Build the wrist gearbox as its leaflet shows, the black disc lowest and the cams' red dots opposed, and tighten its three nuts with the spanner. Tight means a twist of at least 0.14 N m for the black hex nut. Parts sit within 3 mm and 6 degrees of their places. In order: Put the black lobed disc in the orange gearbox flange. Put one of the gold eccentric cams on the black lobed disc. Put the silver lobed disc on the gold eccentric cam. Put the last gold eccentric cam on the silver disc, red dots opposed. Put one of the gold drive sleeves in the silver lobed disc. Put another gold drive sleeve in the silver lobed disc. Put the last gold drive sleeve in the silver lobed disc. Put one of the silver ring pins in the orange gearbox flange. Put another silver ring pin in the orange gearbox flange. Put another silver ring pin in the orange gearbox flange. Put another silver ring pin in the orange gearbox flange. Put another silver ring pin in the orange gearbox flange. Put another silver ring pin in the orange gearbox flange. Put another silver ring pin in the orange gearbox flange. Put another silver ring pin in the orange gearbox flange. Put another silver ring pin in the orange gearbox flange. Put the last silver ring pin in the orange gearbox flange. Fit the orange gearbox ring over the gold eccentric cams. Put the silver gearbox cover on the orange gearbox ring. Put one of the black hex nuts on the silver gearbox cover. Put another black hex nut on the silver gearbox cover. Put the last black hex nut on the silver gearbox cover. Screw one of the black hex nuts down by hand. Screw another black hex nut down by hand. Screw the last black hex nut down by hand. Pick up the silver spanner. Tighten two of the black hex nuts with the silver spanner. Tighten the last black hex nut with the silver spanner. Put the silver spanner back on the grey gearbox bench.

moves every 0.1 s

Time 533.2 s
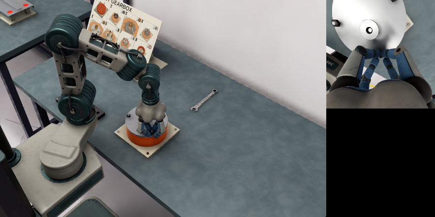C547 R492752463500600500577500436018t500487655i513500655m500524660r480500658e429650469

R499500499500439500500
R501500499499439500500
R501501500499439500500
R499501500500439500500i499500500
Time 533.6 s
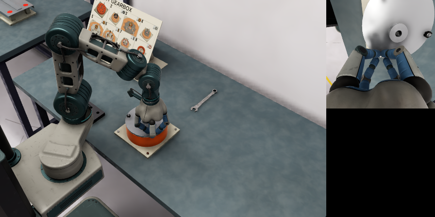C547 R491752463500600500598500520018t500487655i513500655m500523660r480500658e429650469

R500500500500440500500
R501500500500440500500
R500500500500439500500
R500501500500439500500
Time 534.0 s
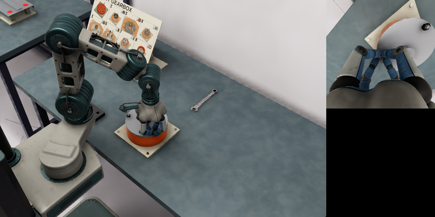C547 R491752463500600500556500583017t500487655i513500656m500523660r480500658e430650468

R501501500500439500500
R501500500500439499500
R500500500500439499500t500501499
R500500500499439500500
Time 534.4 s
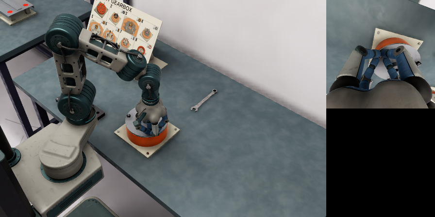C547 R491752463500600501460500592017t500487655i513500656m500523660r480500658e429650468

R500501501499439500500
R500501500500439500500
R500501500500452500500i499500499
R500503500500476500500
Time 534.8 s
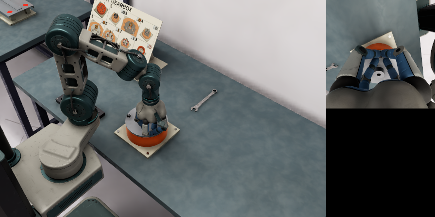C547 R491752463500600500405500533017t500487654i513500656m500523660r480500658e430649467

R500504501t500494503i503500502m500490498r507500499
Ri504500502
Rr507500500
Rt500498501m500494500r501500500
